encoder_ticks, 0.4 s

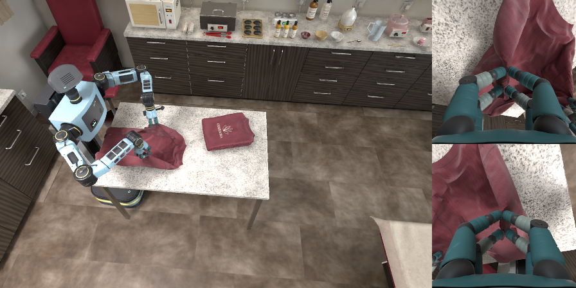R joints 88 47 -86 109 -85 85 -3, 444 -124 167, -1 18 -98, -43 -89 -15, 0, tips 19 -9 128, 19 4 128, -19 8 129, -19 -8 128. L joints 79 43 -73 112 -91 92 13, 432 101 178, 1 -18 -98, 58 -80 15, 0, tips 19 11 129, 19 -4 127, -19 -8 128, -19 8 128. Torso joints 683. Base. Camera 1016 -896 1540, -9 55 -83, 99 17 1
3053,2586,1074,3293,1084,3011,2019,0,19,-9,128,19,4,128,-19,8,129,-19,-8,128,2943,2538,1218,3324,1013,3095,2196,0,19,11,129,19,-4,127,-19,-8,128,-19,8,128,683,0,0,2048

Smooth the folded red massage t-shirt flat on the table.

3042,2614,1082,3290,1097,3001,1988,0,19,5,120,19,-19,113,-19,-17,113,-19,17,113,2936,2459,1206,3287,985,3065,2265,0,19,-6,120,19,16,114,-19,17,113,-19,-17,113,683,0,0,2048
